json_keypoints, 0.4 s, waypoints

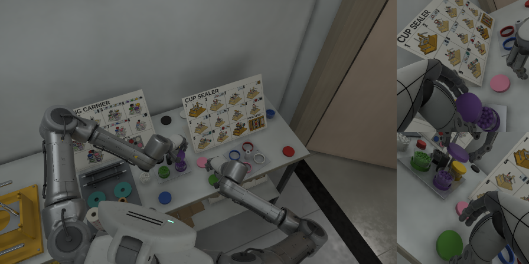R 548 -117 51, 1 1 -100, 76 65 1, 66, tips 12 10 134, 26 92 135, 7 91 136, -11 44 71. L 592 53 129, 2 0 -100, -95 32 -2, 54, tips 12 -11 134, 26 -82 136, 7 -82 135, -11 -44 67. Base. Camera -43 -146 1203, 58 10 -81, 16 -99 -1
{"right": {"points": [546.6, -117.7, 171.0, 515.5, -144.6, 50.4, 580.7, -89.0, 51.6], "thumb": [11.9, 9.6, 133.8], "index": [26.2, 91.6, 135.4], "middle": [7.3, 91.5, 135.6], "ring": [-10.7, 43.5, 71.0]}, "left": {"points": [589.7, 53.6, 248.8, 556.5, 65.3, 128.2, 627.0, 41.3, 129.4], "thumb": [12.1, -11.3, 134.0], "index": [25.8, -81.5, 135.7], "middle": [7.3, -82.4, 135.4], "ring": [-10.7, -44.3, 67.1]}, "base": [0.0, 0.0, 0.000]}

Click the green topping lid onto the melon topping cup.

{"right": {"points": [546.6, -117.8, 171.6, 515.4, -144.8, 51.0, 580.8, -89.0, 52.2], "thumb": [11.5, 10.0, 133.7], "index": [26.1, 91.7, 135.4], "middle": [7.3, 91.6, 135.6], "ring": [-10.7, 43.4, 70.4]}, "left": {"points": [589.0, 53.2, 236.8, 562.3, 62.4, 116.4, 618.7, 42.8, 117.2], "thumb": [11.2, -15.3, 133.8], "index": [25.4, -80.2, 135.4], "middle": [7.3, -80.3, 135.0]}, "base": [-0.2, 0.1, 0.000]}
